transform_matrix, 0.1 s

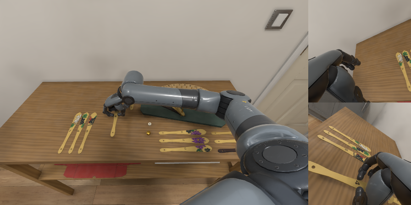R 570 -41 57, -5 1 -100, 59 81 -2, 6, tips 17 30 107, 25 61 109, 6 45 66, -13 42 59. L 516 319 295, 0 0 -100, -100 0 0, 96, tips 17 13 122, 29 -106 123, 6 -107 125, -18 -107 121. Base. Head -25 46. Camera 123 -34 568, 63 -29 -72, -42 -91 0
right matrix: -0.807 0.589 -0.053 0.570 0.589 0.808 0.014 -0.041 0.051 -0.020 -0.999 0.057; gripper: 0.006; thumb: 0.017 0.030 0.107; index: 0.025 0.061 0.109; middle: 0.006 0.045 0.066; ring: -0.013 0.042 0.059
left matrix: -0.002 -1.000 -0.001 0.516 -1.000 0.002 -0.002 0.319 0.002 0.001 -1.000 0.295; gripper: 0.096; thumb: 0.017 0.013 0.122; index: 0.029 -0.106 0.123; middle: 0.006 -0.107 0.125; ring: -0.018 -0.107 0.121
base: 0.000 0.000 0.000
head: -0.438 0.802

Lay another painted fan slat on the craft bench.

right matrix: -0.797 0.601 -0.048 0.570 0.601 0.799 0.022 -0.009 0.052 -0.012 -0.999 0.047; gripper: 0.000; thumb: 0.018 0.033 0.106; index: 0.025 0.057 0.107
left matrix: -0.002 -1.000 -0.001 0.516 -1.000 0.002 -0.002 0.320 0.002 0.001 -1.000 0.295
